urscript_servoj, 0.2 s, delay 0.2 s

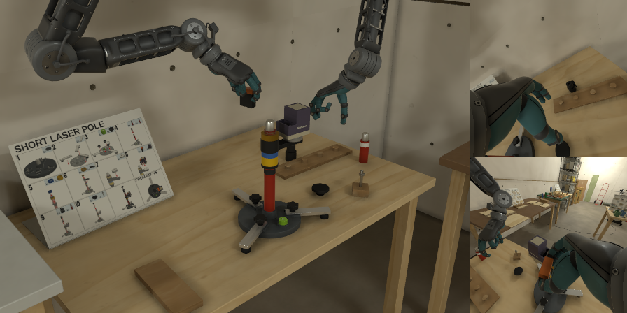R joints -21 33 -79 131 -44 -59 83, 78 70 368, -10 44 -89, 98 22 0, 37, tips 15 20 124, 23 72 126, 7 72 126, -10 43 55. L joints 39 75 -105 108 84 -58 -135, 117 376 230, 0 0 -100, 97 24 0, 74, tips 15 -2 125, 24 -92 126, 6 -92 125, -10 -40 66. Torso joints 635. Base. Camera 1100 -794 805, -71 56 -42, 63 77 -2
servoj([-0.3635, 0.5801, -1.3872, 2.2805, -0.7603, -1.0349, 1.4539]) # right
rq_move(156) # right
set_thumb([0.015, 0.020, 0.124]) # right
set_index([0.023, 0.072, 0.126]) # right
set_middle([0.007, 0.072, 0.126]) # right
set_ring([-0.010, 0.043, 0.055]) # right
servoj([0.6747, 1.3024, -1.8335, 1.8878, 1.4611, -1.0195, -2.3586]) # left
rq_move(57) # left
set_thumb([0.015, -0.002, 0.125]) # left
set_index([0.024, -0.092, 0.126]) # left
set_middle([0.006, -0.092, 0.125]) # left
set_ring([-0.010, -0.040, 0.066]) # left
set_torso([0.635])
set_base([0.000, 0.000, 0.0000])

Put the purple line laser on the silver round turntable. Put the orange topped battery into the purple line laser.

servoj([-0.4146, 0.4051, -1.3691, 2.1838, -0.8991, -1.1429, 1.5701]) # right
rq_move(196) # right
set_thumb([0.016, 0.035, 0.121]) # right
set_index([0.023, 0.065, 0.124]) # right
set_middle([0.006, 0.065, 0.124]) # right
servoj([0.6743, 1.3015, -1.8334, 1.8857, 1.4622, -1.0184, -2.3605]) # left
set_thumb([0.015, -0.003, 0.125]) # left
set_index([0.024, -0.093, 0.126]) # left
set_ring([-0.010, -0.041, 0.066]) # left
